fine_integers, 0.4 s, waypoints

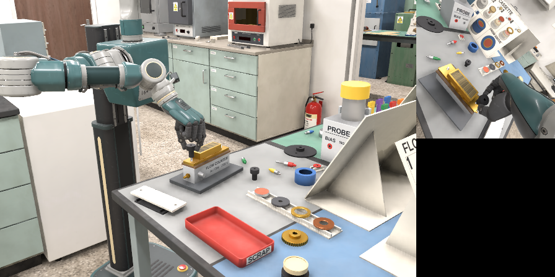R 438 -198 121, 0 -1 -100, 98 20 0, 11, tips 16 29 124, 15 65 125, 7 44 68, -10 40 60, -21 39 54. Base. Camera 1084 -1032 524, -54 77 -34, 82 57 -2
43790,-19816,12095,19814,24349,-72,1078,1551,2860,12387,1547,6452,12480,678,4423,6785,-994,3989,5997,-2091,3922,5417,0,0,0

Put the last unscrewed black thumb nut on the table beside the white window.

43754,-19860,12714,19851,24335,-43,0,1628,4205,12001,1728,5168,12092,682,4426,6344,-994,4089,5697,-2091,4022,5217,-23,20,-5
